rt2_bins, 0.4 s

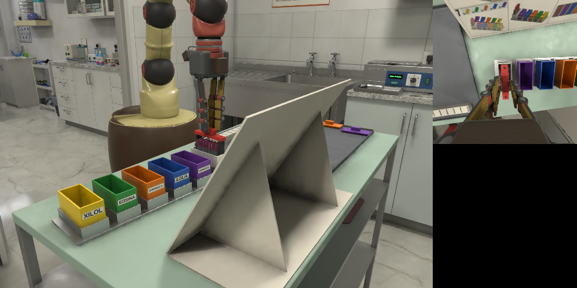R 399 -434 1010, 1 -2 -100, -44 -90 1, 24. Base. Camera 654 -1190 1226, -28 90 -32, 95 30 0

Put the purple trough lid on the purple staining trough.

0 140 143 146 128 128 129 208 128 128 128
